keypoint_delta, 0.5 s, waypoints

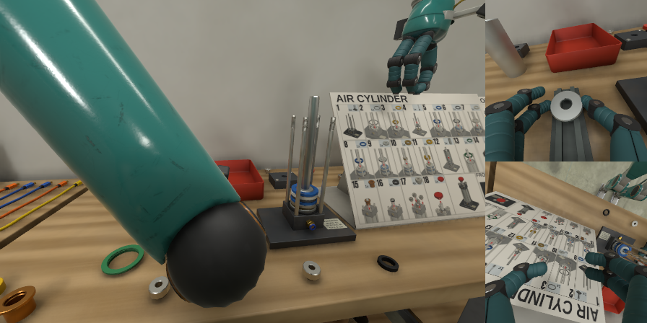R 325 -19 382, 0 100 0, -85 0 -53, 50, tips 0 -34 131, 12 33 132, -12 33 132. L -52 215 317, -14 48 87, 98 19 6, 47, tips 0 30 146, 12 -39 147, -12 -28 148. Base. Head -9 17. Camera 239, 0 30 96, 100 0 0

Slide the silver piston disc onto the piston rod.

R500499500504501502496501497t500500500i500500500m500500500 L558321493473497499502503495t500491498i500501499m500511498 B500500500 E500500
